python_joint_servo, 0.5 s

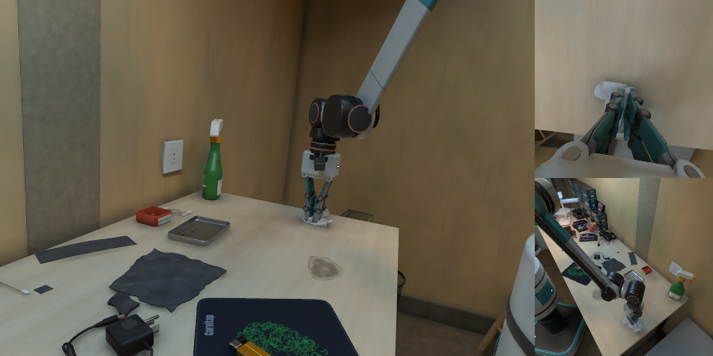R joints 7 57 146 0 90 -137, 694 -77 23, 0 0 -100, 76 65 0, 8. Torso joints 112. Camera -51 430 296, 88 -43 -21, -42 -90 10
arm.servo_j([0.117, 0.999, 2.542, 0.002, 1.571, -2.392])
arm.gripper.move(0.008)
torso.move(0.112)

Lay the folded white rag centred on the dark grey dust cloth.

arm.servo_j([0.092, 0.925, 2.524, 0.001, 1.570, -2.367])
arm.gripper.move(0.006)
